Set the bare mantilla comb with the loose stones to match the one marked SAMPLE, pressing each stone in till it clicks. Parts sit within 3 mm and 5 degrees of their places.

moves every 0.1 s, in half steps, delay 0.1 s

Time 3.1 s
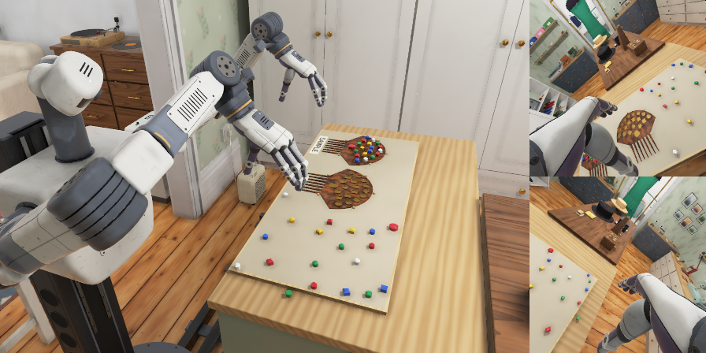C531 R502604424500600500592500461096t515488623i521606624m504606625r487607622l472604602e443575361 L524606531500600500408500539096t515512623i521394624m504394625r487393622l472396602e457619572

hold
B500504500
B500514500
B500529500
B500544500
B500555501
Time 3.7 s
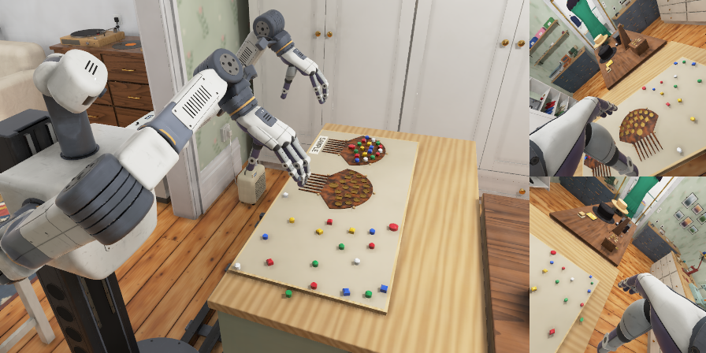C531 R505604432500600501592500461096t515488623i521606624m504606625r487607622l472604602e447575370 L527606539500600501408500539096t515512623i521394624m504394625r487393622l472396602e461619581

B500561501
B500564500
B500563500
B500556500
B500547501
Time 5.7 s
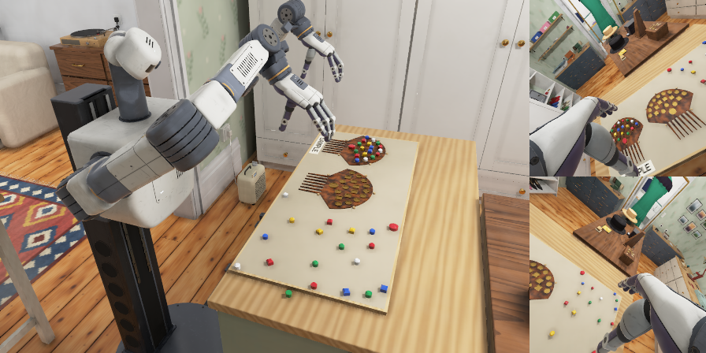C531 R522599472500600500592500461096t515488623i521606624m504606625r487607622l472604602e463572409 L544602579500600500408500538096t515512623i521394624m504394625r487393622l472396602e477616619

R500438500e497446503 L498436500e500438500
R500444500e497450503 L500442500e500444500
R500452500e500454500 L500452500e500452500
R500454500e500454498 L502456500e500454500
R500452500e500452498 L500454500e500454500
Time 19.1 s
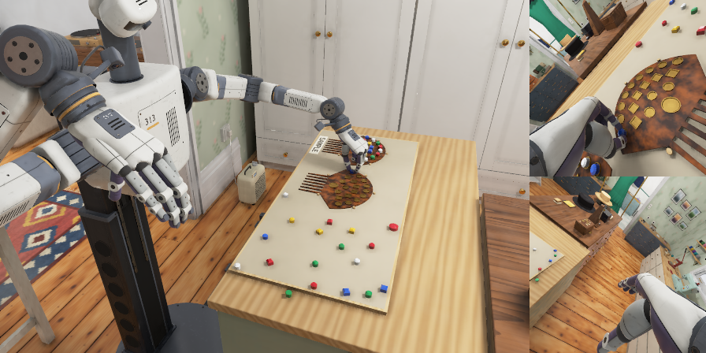C531 R457578366500600500592500461096t515488623i521606624m504606625r487607622l472604602e377586356 L571681556500600500427500568003t515466624i516441625m507455563r490457556l478458551e483624611

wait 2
L500504500t501493498i501506498
L498498500t500499500i500500501
L500484500t500502500i500498500
L498470498t500504500i500497500
L486464493500504500500t500504500
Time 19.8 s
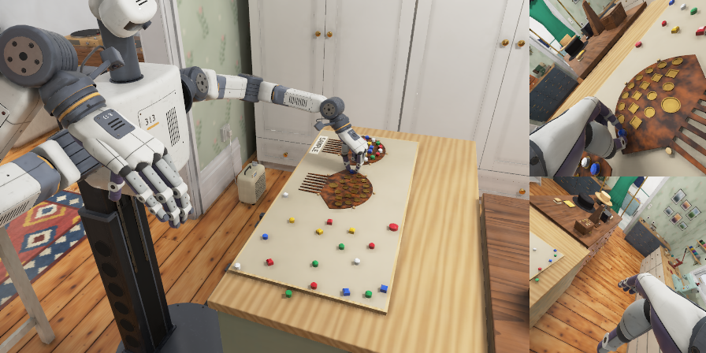C531 R457578366500600500592500461096t515488623i521606624m504606625r487607622l472604602e377586356 L571679556500600500427500568006t515469624i516439625m507455563r490457556l478458551e483622612

L467468483500510500500i499497500m500501503r500502502l500501502
L445478470500518500500i499498500m500502504r500501504l500501503
L426484461500520500500i500498500m500501507r500502507l501502505
L412492454500522500500i500499500m500500506l501501503
L404496450500522500500r500500504l501502503
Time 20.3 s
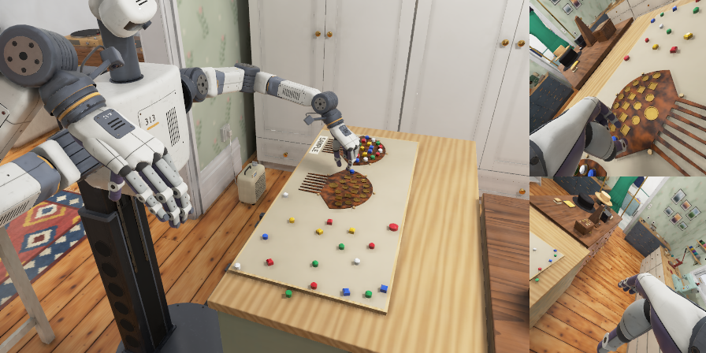C531 R457578366500600500592500461096t515488623i521606624m504606625r487607622l472604602e377586356 L558674549500600500436500577010t514471624i515435626m507457570r490459562l478460556e479611617

L400498446498522502500m500501503r500500502l501502503
L398500446500522502500m499500502r500500502
L398502446500520502500m499500502l500500502
L400502446500520500500t501500500m500499502r500500502
L400500446498522500500r500501501
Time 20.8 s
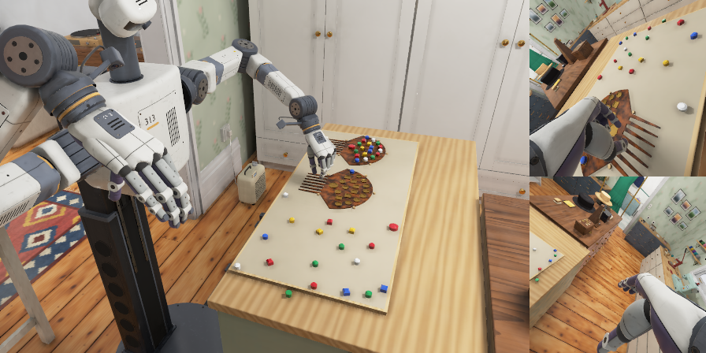C531 R457578366500600500592500461096t515488623i521606624m504606625r487607622l472604602e377586356 L534674537500600501450500586010t515472624i515435626m506457574r490459565l479461559e478593619

L400500446498522502500
L408502452498522502500
L418504457500522502500
L439508468500520500500
L457512478500516500500
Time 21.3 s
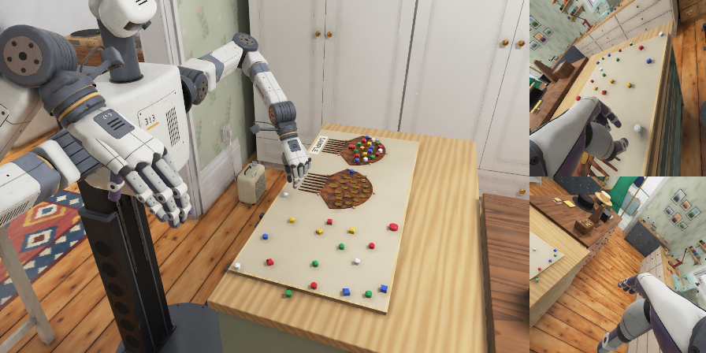C531 R457578366500600500592500461096t515488623i521606624m504606625r487607622l472604602e377586356 L513674526500600500467500594011t515472624i515435626m507456574r490460566l479461559e478593619

L480514489500510500500
L492514494
L500510498
hold
hold
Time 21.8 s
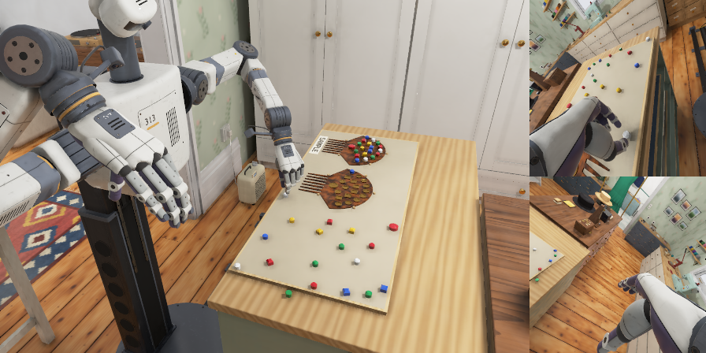C531 R457578366500600500592500461096t515488623i521606624m504606625r487607622l472604602e377586356 L511677525500600500470500595011t515472624i515435626m507456574r490460566l479461559e478598619

hold
L500512500
L502524500
L500530500
L500524500t500495500i501505500
L500514500
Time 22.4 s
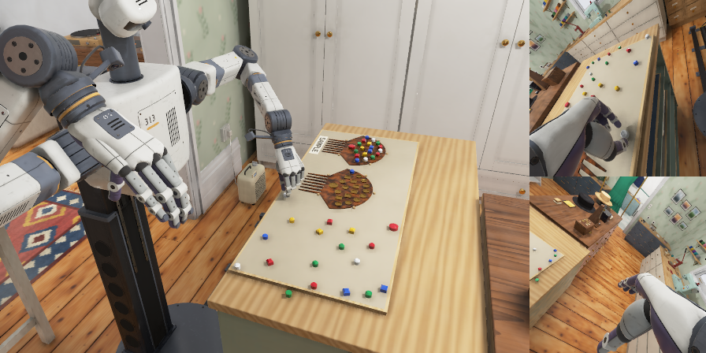C531 R457578366500600500592500461096t515488623i521606624m504606625r487607622l472604602e377586356 L511681524500600500470500595010t515471624i515435626m507456574r490460566l479461559e477604619

L500508500i500506500
Li500506500
Lt500496499i500504499
Lt501491497i502508496m500500497r500499498l500499498
Lt501485495i502513494r500500497l501500497
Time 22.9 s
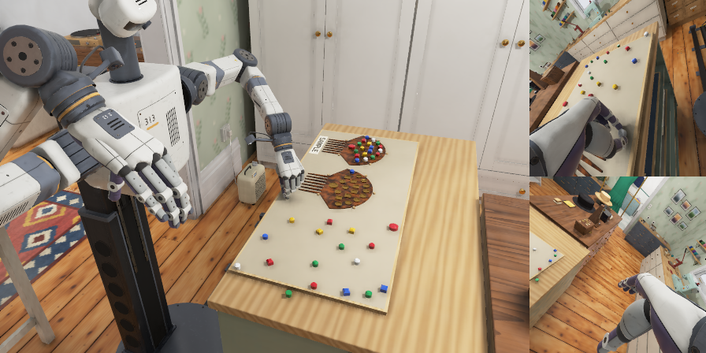C531 R457578366500600500592500461096t515488623i521606624m504606625r487607622l472604602e377586356 L511682524500600500470500595004t515467624i516441626m507456574r490460565l478461559e477605619

Li502513495m500500497r500500497l501499497
L500492500m500500497r500500497l501499497
L500480500m500500497r500500497
L508468504500502500500m500500497r500500497l500500498
L524462509500504500500
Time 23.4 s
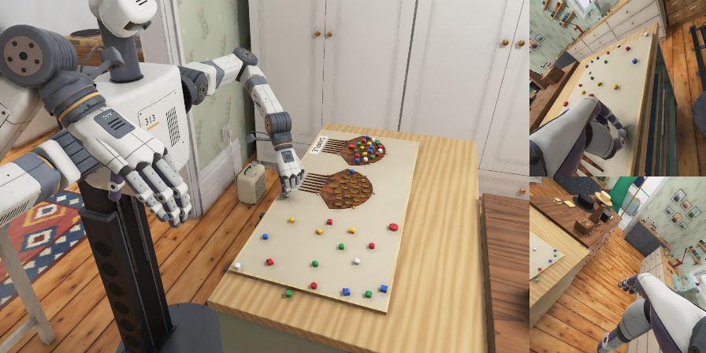C531 R457578366500600500592500461096t515488623i521606624m504606625r487607622l472604602e377586356 L512679525500600500470500595003t514466624i516441625m507456569r490460560l479460554e477601619

L549466518500508500500t502487496m500500497r500499497l500500498
L571474527500510500500
L589484534500510500500m500500497r500499498l500499498
L602492540500510500500
L606498542500510500500m500500497r500499499l500499499
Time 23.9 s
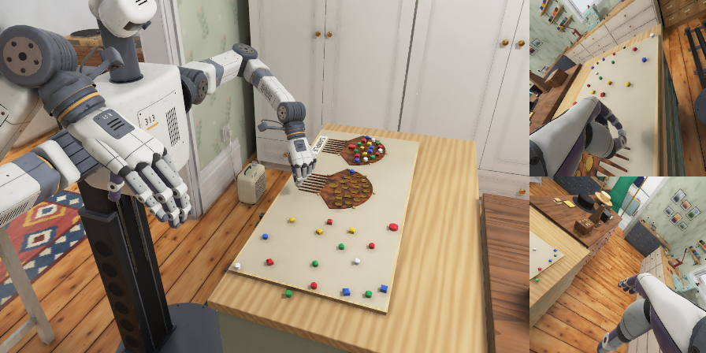C531 R457578366500600500592500462096t515488623i521606624m504606625r487607622l472604602e377586356 L528674531500600500477500597003t514466624i516441625m507456565r490459557l478459552e478605618

L608500544500510500500
L610500544500512500500
L610500544500512500500t503487496m500499499r499499499
L610502544500512500500
L608502542502510500500
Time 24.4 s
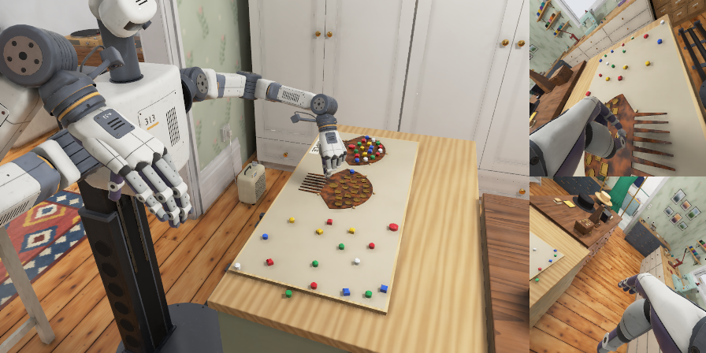C531 R457578366500600500592500461096t515488623i521606624m504606625r487607622l472604602e377586356 L551673540500600499485501599003t515466624i516441625m507455562r490458556l478459551e485626609

L602502540502510500500
L594506536502510498500
L575512531502510498500
L555520522502508498500
L533524515502506500500
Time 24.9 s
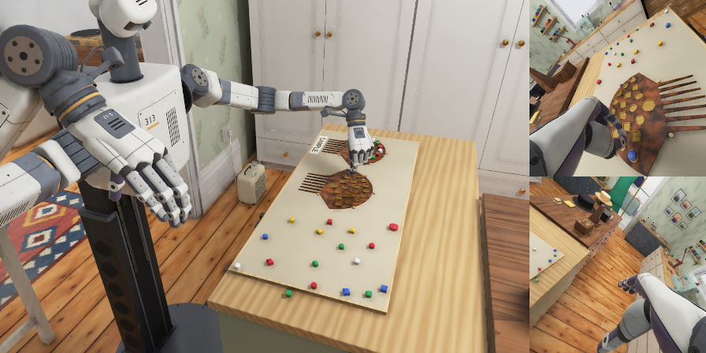C531 R457578366500600500592500461096t515488623i521606624m504606625r487607622l472604602e377586356 L573675549500600499494501600003t515466624i516441625m507455562r490457556l478459551e498631594

L514522507
L504516504
L500508500
hold
hold
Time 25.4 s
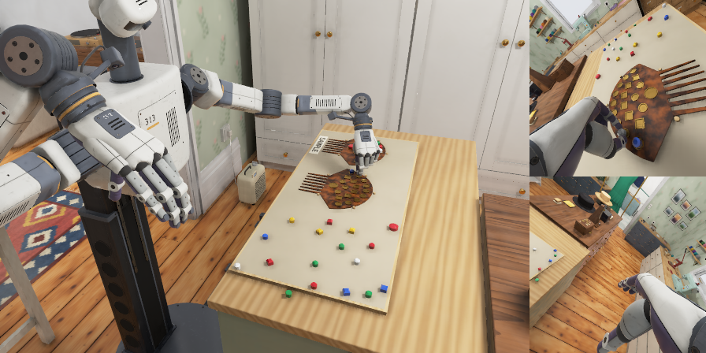C531 R457578366500600500592500462096t515488623i521606624m504606625r487607622l472604602e377586356 L576679550500600500496500600003t515466624i516441625m507455562r490457556l478459551e500632592

hold
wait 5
L500502500
L500504500
L498508500
L498508500
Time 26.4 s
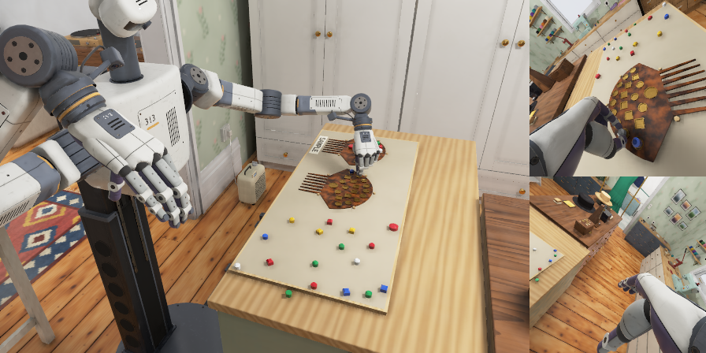C531 R457578366500600500592500461096t515488623i521606624m504606625r487607622l472604602e377586356 L576680550500600500495500600003t515466624i516441625m507455562r490457556l478459551e500632592

L500508500
L500508500
L500510500
L500510500
L500508500
